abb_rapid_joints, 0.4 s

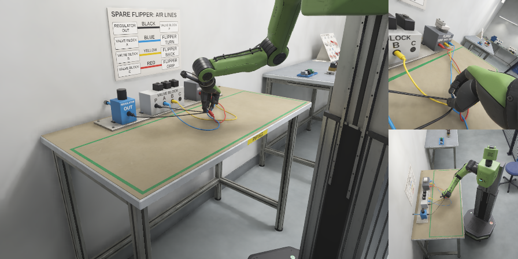R joints -15 33 101 -109 138, 255 -449 898, 7 -12 -99, -69 -73 4, 11, tips 17 36 123, 23 61 125, 6 64 124, -10 42 58. Torso joints 879. Base. Camera 576 607 1245, -23 -90 -37, -97 25 -1
MoveAbsJ [-15.5,32.7,101.4,-109.5,138.0], vmax, fine, tool0;
g_MoveTo 11.5;
Set_thumb [16.9,36.0,123.2];
Set_index [22.9,61.4,124.6];
Set_middle [6.0,63.6,124.5];
Set_ring [-9.8,41.7,58.1];
Set_torso [878.8];
Set_base [0.0,0.0,0.0];

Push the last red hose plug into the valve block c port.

MoveAbsJ [-15.6,32.7,101.6,-109.5,138.0], vmax, fine, tool0;
g_MoveTo 23.5;
Set_thumb [14.8,25.5,124.3];
Set_index [24.0,65.7,125.8];
Set_middle [6.0,66.0,125.5];
Set_ring [-9.8,40.6,65.4];
